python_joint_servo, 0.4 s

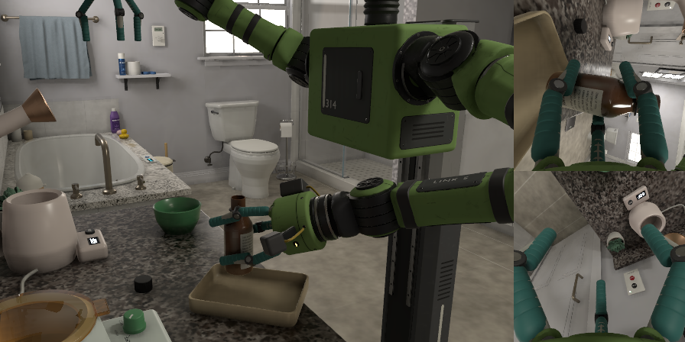R joints 125 35 -94 67 -69 115 -144, 503 -241 385, 0 0 -100, 0 100 0, 102. L joints 39 77 -78 136 -28 -17 20, 423 123 94, 66 -67 -32, 48 6 88, 55. Torso joints 729. Camera 671 736 377, -42 -87 -26, -90 44 -1
right.servo_j([2.178, 0.616, -1.641, 1.177, -1.201, 2.014, -2.515])
right.gripper.move(0.102)
left.servo_j([0.677, 1.343, -1.357, 2.376, -0.489, -0.301, 0.350])
left.gripper.move(0.055)
torso.move(0.729)

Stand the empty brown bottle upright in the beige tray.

left.servo_j([0.538, 1.362, -1.267, 2.338, -0.679, -0.257, 0.499])
left.gripper.move(0.049)
